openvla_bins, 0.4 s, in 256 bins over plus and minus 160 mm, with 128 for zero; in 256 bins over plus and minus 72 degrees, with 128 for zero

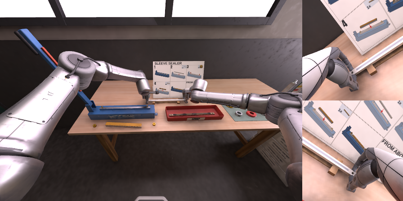R 274 1 827, 0 76 65, -3 -65 76, 2, tips 18 38 121, 19 63 123, 7 47 76, -11 43 68. L -33 7 820, 0 76 65, 3 65 -76, 2, tips 18 -38 121, 19 -65 123, 7 -47 78, -11 -44 69. Base. Head 0 40. Camera 550, 0 -76 -65

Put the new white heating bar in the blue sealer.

126 119 118 128 128 128 0 128 128 128 128 128 128 128 128 124 128 129 125 126 118 118 128 128 128 1 129 125 127 129 130 127 128 128 125 128 128 125 128 128 128 128 128
